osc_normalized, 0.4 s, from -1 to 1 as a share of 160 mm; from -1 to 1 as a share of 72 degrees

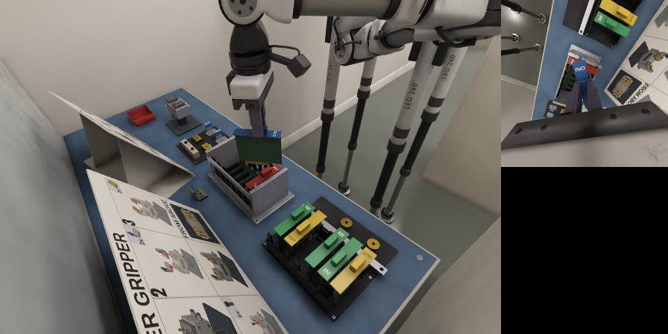R 691 91 250, 0 0 -100, 82 58 0, 11. Base. Camera 940 423 535, -39 -62 -68, -77 62 -12

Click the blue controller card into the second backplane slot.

[-0.038, -0.089, -0.003, 0.002, 0.000, 0.229, 1.00, 0.000, 0.000, 0.000]
